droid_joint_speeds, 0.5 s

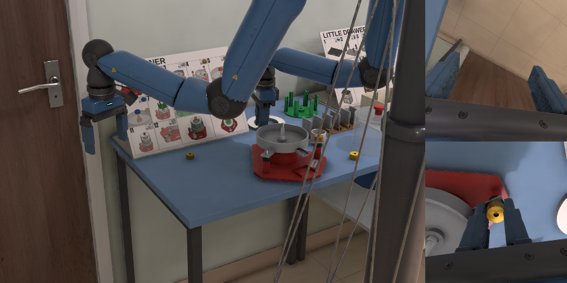R joints -16 -5 104 0 -99 142, 393 -127 86, 1 0 -100, 80 -59 0, 24. L joints 23 18 93 0 -110 -23, 499 397 177, 0 0 -100, 0 100 0, 94. Torso joints 796. Base. Camera -515 1176 749, 59 -69 -42, -76 -65 -1

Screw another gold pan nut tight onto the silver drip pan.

[0.00, 0.00, 0.00, -0.01, 0.00, 0.71, 0.59, 0.00, 0.00, 0.00, 0.00, 0.00, 0.00, 0.00, 0.000, 0.000, 0.000, 0.000]
